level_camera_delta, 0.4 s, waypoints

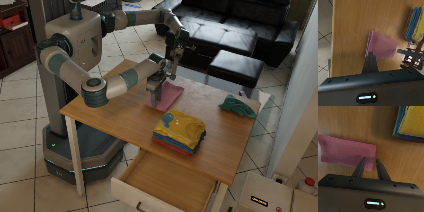R 54 921 1205, 6 99 13, -46 14 -88, 39. L 148 919 1449, -17 78 -60, -1 -61 -79, 0. Base. Camera 1728, 5 62 78, 100 -7 0

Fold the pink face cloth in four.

R498527501 L490520492500501500501 B500500500
